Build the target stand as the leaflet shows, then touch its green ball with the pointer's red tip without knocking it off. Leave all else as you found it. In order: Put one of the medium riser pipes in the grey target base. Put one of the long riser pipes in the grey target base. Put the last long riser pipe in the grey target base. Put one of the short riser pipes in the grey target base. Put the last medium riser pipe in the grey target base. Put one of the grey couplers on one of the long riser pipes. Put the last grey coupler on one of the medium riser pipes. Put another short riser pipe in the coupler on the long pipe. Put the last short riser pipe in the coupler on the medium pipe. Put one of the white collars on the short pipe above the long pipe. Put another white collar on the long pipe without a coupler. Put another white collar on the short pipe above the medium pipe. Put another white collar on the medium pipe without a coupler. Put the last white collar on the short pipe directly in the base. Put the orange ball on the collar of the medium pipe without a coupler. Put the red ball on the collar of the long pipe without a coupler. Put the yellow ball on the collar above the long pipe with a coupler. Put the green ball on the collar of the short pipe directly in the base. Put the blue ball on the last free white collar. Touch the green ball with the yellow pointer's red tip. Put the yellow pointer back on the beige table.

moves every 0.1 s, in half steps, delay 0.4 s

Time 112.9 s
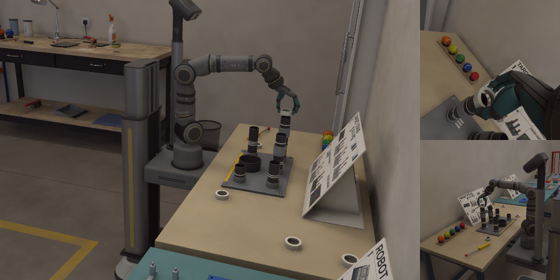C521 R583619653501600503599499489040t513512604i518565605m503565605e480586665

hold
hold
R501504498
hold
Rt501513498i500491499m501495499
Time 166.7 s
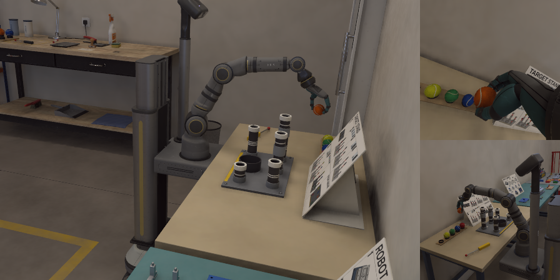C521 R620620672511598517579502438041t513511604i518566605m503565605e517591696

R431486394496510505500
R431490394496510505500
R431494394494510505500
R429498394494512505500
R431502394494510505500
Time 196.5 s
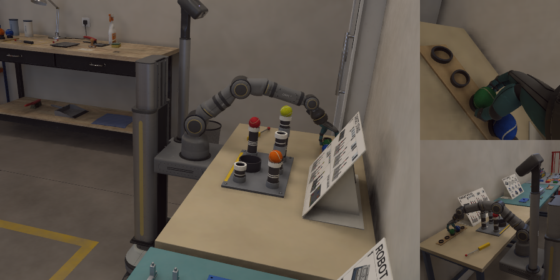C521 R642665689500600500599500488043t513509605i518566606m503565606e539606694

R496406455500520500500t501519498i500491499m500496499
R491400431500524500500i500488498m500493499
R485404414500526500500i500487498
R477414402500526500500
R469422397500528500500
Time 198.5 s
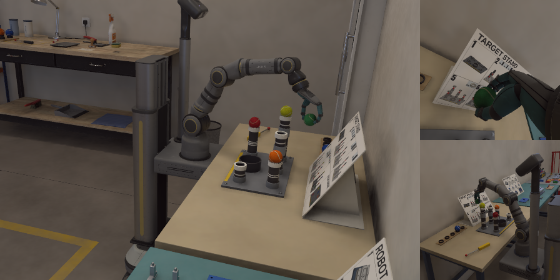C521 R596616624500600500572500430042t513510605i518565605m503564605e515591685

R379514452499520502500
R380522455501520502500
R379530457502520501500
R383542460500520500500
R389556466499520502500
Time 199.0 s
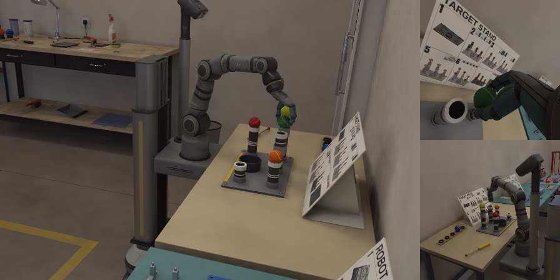C521 R569617611500600500560499420042t513510605i518565605m503564605e502587689

R404572472499518502500
R423584478499518502500
R448582485500514500500
R473570492500510500500
R490544497
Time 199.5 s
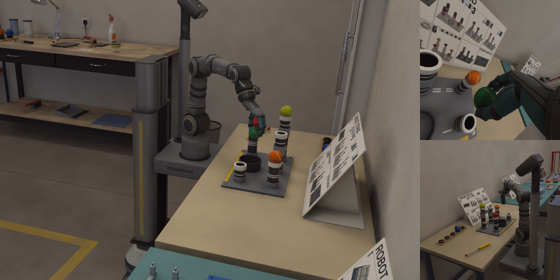C521 R545626603500600500548500412042t513510605i518565605m503564605e494586693

hold
hold
hold
hold
hold
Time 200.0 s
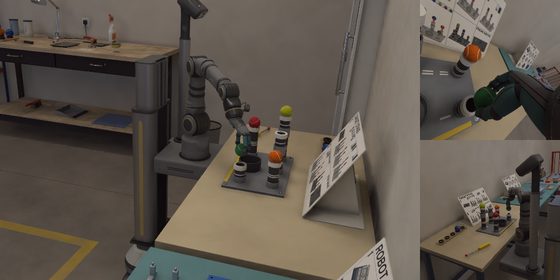C521 R536642601500600500540500408042t513510605i518565605m503564605e491586695

R502500499
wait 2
R502516501
R502534501
R500544500
R501540498
R501530498
R502520499
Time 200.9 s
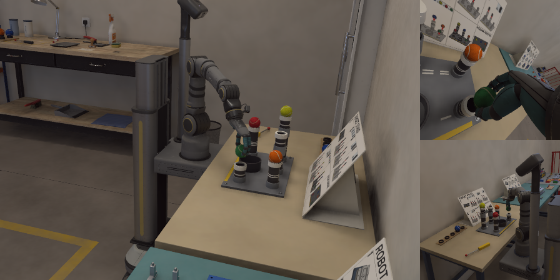C521 R536643601500600500540500408042t513510605i518565605m503564605e492586695

hold
R500504500
hold
hold
hold
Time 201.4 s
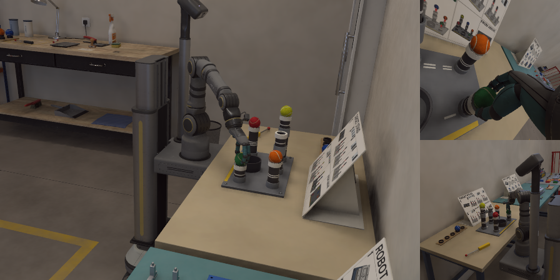C521 R536651601500600500540500408042t513510605i519565605m503564605e493586694

R502498501t501514498i499491499m501495499
R502496501t500505500i499497500m500498500
Rt500499500i500501500m500501500
Rt500499500i500501500m500501500
Rt500498500i500502500m500502500
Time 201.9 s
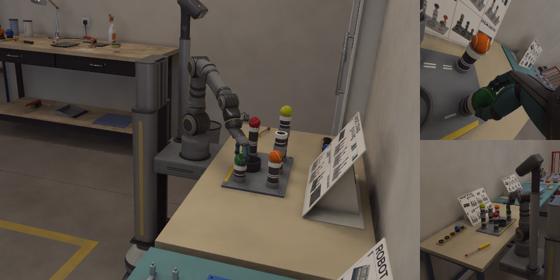C521 R536651601500600500540500408042t513510605i518565605m503564605e493586694

R501500498t500498500i500502500m500503500
Rt500495500i500506500m500507500
R501496498t500491500i500510500m500511500
R500476500t500494500
R504452501
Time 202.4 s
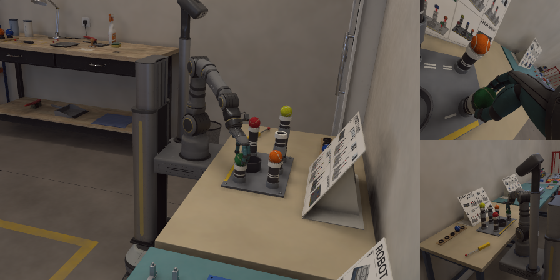C521 R536650601500600500540500408047t513508605i518567606m503567606e493586694

R515422504500494500500
R532404511500488500500
R558402521500484500500m501500500
R580412532502482501500i499500500
R599428539502480501500
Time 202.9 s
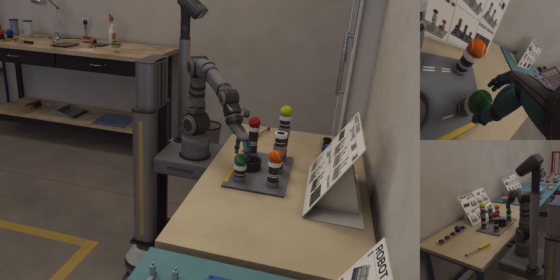C521 R537643601500600500541500409064t513501605i518577606m503577606e492586695

R606438543500480500500
R613448548500480500500
R614456552500480500500
R615464554500480500500
R612468558500480500500
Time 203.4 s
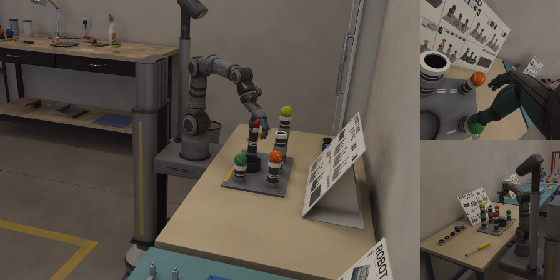C521 R555624608500600500553500415064t512501605i517577606m504577606e495586693

R614474560500480500500
R613480562501480498500
R614486567501478498500
R611490570501478498500
R608494573500478500500
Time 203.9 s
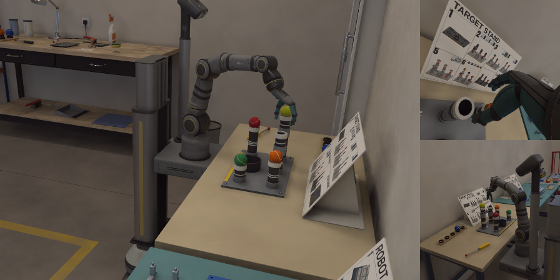C521 R578616620499600500565500424064t512501605i517577606m504577606e502587690

R605500574500478500500
R604510578500478500500
R601518582501476498500
R596528584501476498500
R590538585501476498500
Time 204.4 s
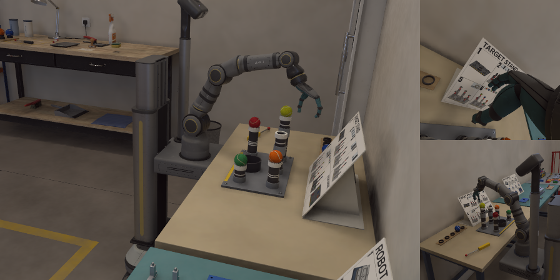C521 R605613638499600500578501437064t512501605i517577606m504577606e519593686

R582554584501476498500
R572566581501474498500
R562582574501476498500
R551596563500478500500
R536608548500482500500
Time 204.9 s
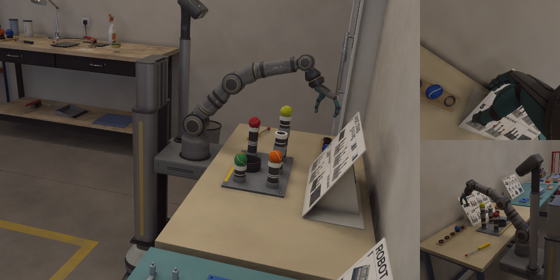C521 R627620657499600500588501453064t512501605i517577606m504577606e533601687

R525610536500484500500
R513596520501488498500
R505576510501492498500
R501544502
R500520500
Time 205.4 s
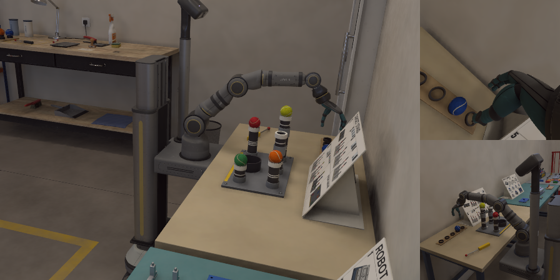C521 R637640670499600500594501467064t512501605i517577606m504577606e536603690

hold
hold
hold
hold
hold
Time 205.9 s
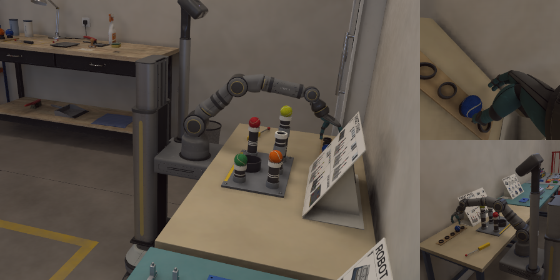C521 R639653672500600500596500471064t512501605i517577606m504577606e535603690

R499498498
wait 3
R496518501
R493536502
R493550502
R496550501
R498544499
R501532498
R501518498
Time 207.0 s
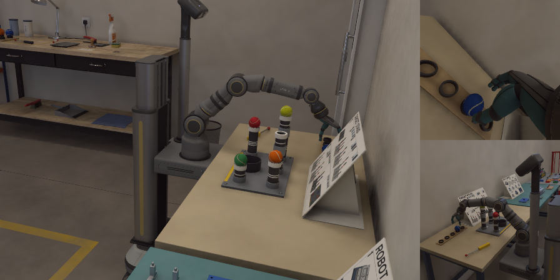C521 R638657673500600500596500471064t512501605i517577606m504577606e535602691

hold
hold
hold
R500500500t500502500i500498500m500498500
R500502500t500508500i500493500m500492500
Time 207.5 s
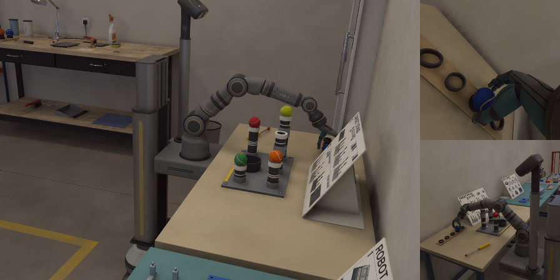C521 R638664673500600500596500471064t512501605i517577606m504577606e536603691

Rt500511500i500489500m500488500
Rt500511500i500489500m500488500
Rt500510500i500489500m500488500
R501496498t500497500i500488500m500487500
R501476498t500503500i500498500m500499499
R497450495t501512499i500496499m500499498
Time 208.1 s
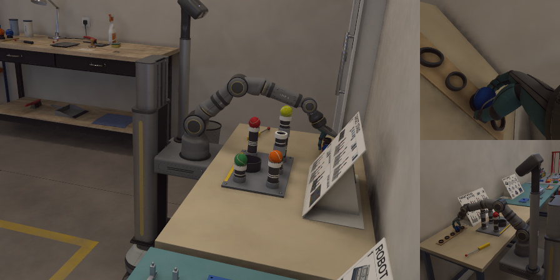C521 R638665673500600500596500471048t513508605i517569606m504569606e536603691

R495420482500504500500t501522497i500496498m500501498
R489400466502508501500i500493498m500497498
R481394444502512501500t501518497i500488498m500493498
R469396428500512500500m500491499
R456408416500514500500i499486498m500491499
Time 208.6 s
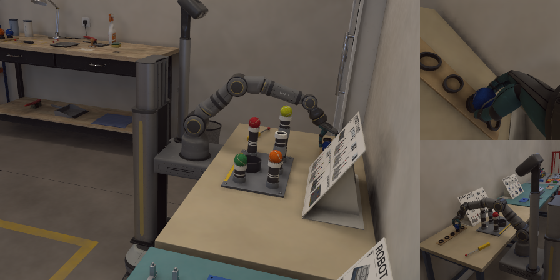C521 R637657672500600500596500471042t513510605i518565606m504565605e535602690

R444416413500514500500i499487498
R433426414500514500500
R423434415499512502500
R413442420499512502500
R403448424500512500500
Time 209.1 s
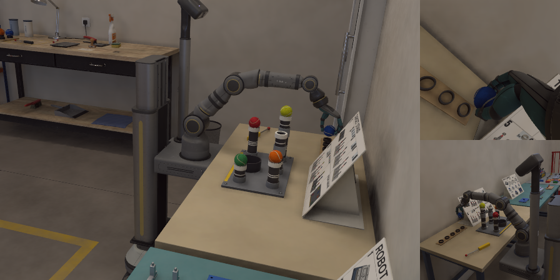C521 R630635656500600500592500461041t513510604i518565605m503564606e530600686

R398456429500512500500
R392460433500512500500
R387466438499512502500
R383472443499512502500
R384478447499512502500
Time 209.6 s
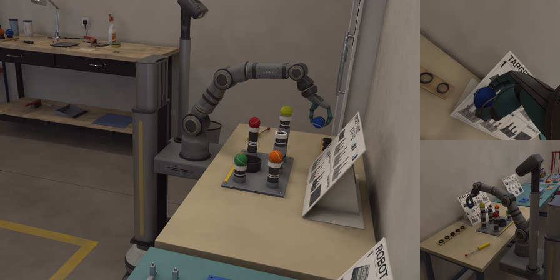C521 R610622638500600500588500453041t513510604i518565605m503564606e518593684

R390486455502512501500
R410498465502512501500
R434506477502510501500
R464508487499506502500
R485504494
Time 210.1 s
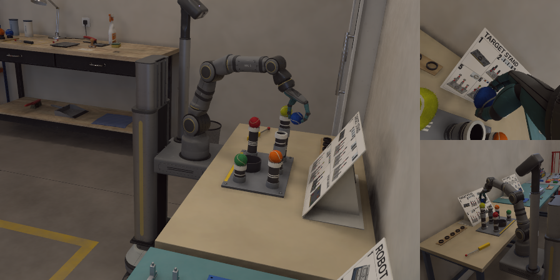C521 R586616626500600500584500445041t513510604i518565605m503564606e507588687

hold
hold
hold
hold
hold
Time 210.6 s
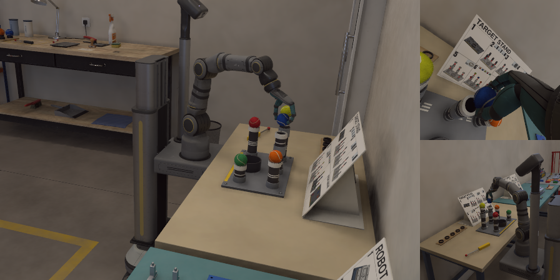C521 R575617622500600500581500441041t513510604i518565605m503564606e500587691

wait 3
R501518502
R503536505
R502544507
R501540502
R500528500
R501520498
R500510500
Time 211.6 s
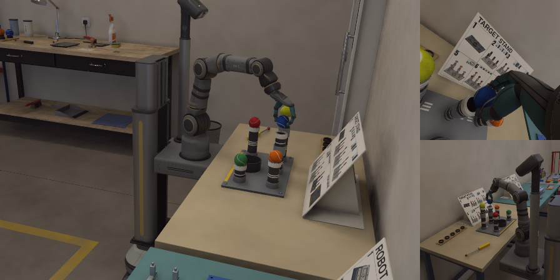C521 R575621622500600500581500441041t513510604i518565605m503564606e499586692

hold
hold
hold
R501500498t500509499i500494499m501497499
R501498498t500499500i500499500m500499500
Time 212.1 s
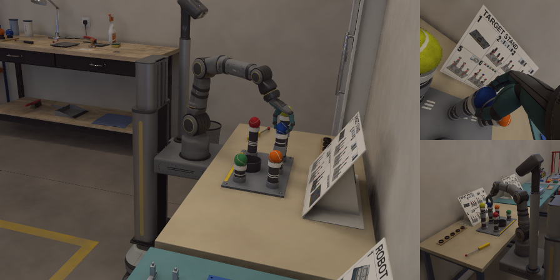C521 R575626623500600500581500441041t513510604i518565605m503564606e498586692

Ri500501500m500501500
Rt500499500i500502500m500502500
Rt500499500i500503500m500503500
Rt500498500i500503500m500503500
Rt500493500i500509500m500510500
R500496500t500492500i500510500m500511499
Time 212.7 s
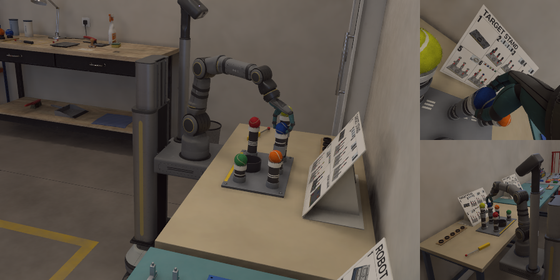C521 R575626623500600500581500441045t513508604i518566605m503565606e499586692

R500476500t500495500
R502452501
R506420502
R514400508
R529392523
